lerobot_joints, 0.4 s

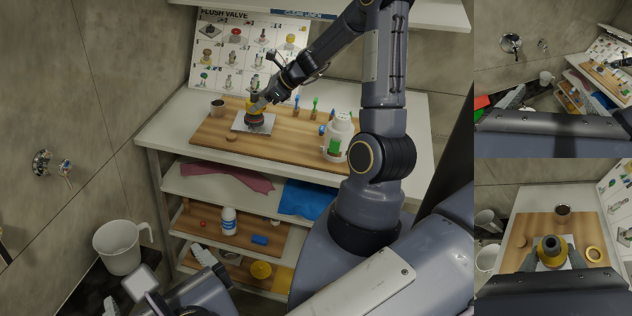R joints 45 15 -6 109 62 32 67, 441 -483 89, 70 9 -71, 13 -99 0, 54. L joints 43 -25 -7 124 50 77 80, 310 285 294, 68 -59 -44, -59 -79 17, 110. Torso joints 505. Base. Camera 116 498 707, 29 -72 -63, -93 -36 -1
{"right_j1.pos": 44.5, "right_j2.pos": 15.4, "right_j3.pos": -6.3, "right_j4.pos": 108.7, "right_j5.pos": 61.6, "right_j6.pos": 31.8, "right_j7.pos": 66.5, "right_grip.pos": 49, "left_j1.pos": 43.5, "left_j2.pos": -24.9, "left_j3.pos": -6.9, "left_j4.pos": 123.7, "left_j5.pos": 50.1, "left_j6.pos": 76.8, "left_j7.pos": 80.4, "left_grip.pos": 100, "t1.pos": 505.4, "forward.pos": 0.0, "left.pos": 0.0, "turn_left.pos": 0.0}

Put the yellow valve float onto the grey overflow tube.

{"right_j1.pos": 46.9, "right_j2.pos": 17.4, "right_j3.pos": -4.3, "right_j4.pos": 109.2, "right_j5.pos": 64.8, "right_j6.pos": 30.8, "right_j7.pos": 62.1, "right_grip.pos": 64, "left_j1.pos": 43.5, "left_j2.pos": -25.0, "left_j3.pos": -6.8, "left_j4.pos": 123.7, "left_j5.pos": 50.1, "left_j6.pos": 76.8, "left_j7.pos": 80.5, "left_grip.pos": 100, "t1.pos": 505.1, "forward.pos": 0.0, "left.pos": 0.0, "turn_left.pos": 0.0}
